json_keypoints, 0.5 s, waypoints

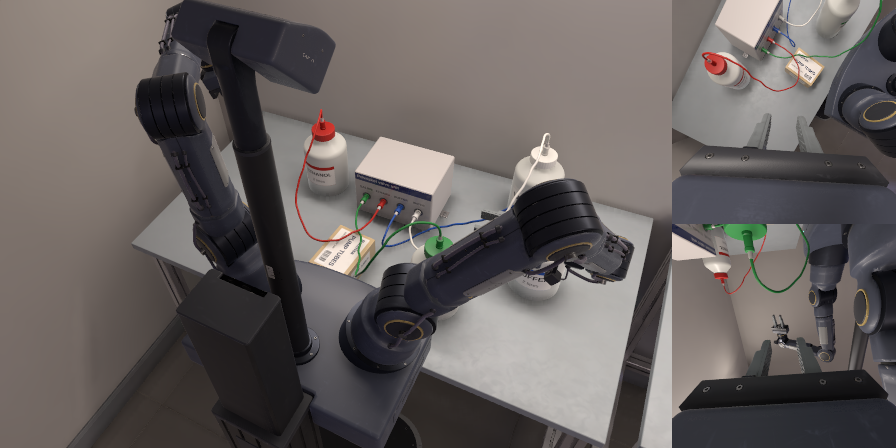R 268 -268 377, -2 100 -3, -100 -2 0, 36. L 312 305 454, 13 -29 -95, -91 -42 0, 36. Base. Camera -478 -414 1176, 57 37 -73, 47 -88 -7
{"right": {"points": [270.3, -387.8, 381.2, 296.1, -267.4, 377.4, 240.4, -268.4, 377.3]}, "left": {"points": [296.0, 339.5, 567.3, 286.3, 293.1, 453.6, 337.2, 316.8, 453.4]}, "base": [0.0, 0.0, 0.000]}

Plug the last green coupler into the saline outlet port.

{"right": {"points": [265.2, -388.0, 381.1, 291.7, -267.7, 377.5, 235.9, -268.4, 377.2]}, "left": {"points": [292.3, 339.6, 569.4, 281.9, 292.8, 455.8, 332.7, 316.8, 455.2]}, "base": [-86.1, -1.4, 0.000]}
